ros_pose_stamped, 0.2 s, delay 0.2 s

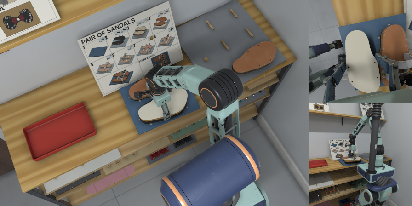R 407 68 67, -1 -1 -100, 100 4 -1, 104. Base. Camera -124 277 1428, 38 -13 -92, -44 -90 -5
pose: {position: {x: 0.4065, y: 0.0676, z: 0.0665}, orientation: {x: -0.692, y: -0.722, z: 0.004, w: 0.000}}
gripper: {position: 0.1040}
base: {forward: 0.0000, left: 0.0000, turn_left: 0.000}

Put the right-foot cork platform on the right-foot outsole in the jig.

pose: {position: {x: 0.4065, y: 0.0676, z: 0.0628}, orientation: {x: -0.692, y: -0.722, z: 0.004, w: 0.000}}
gripper: {position: 0.0922}
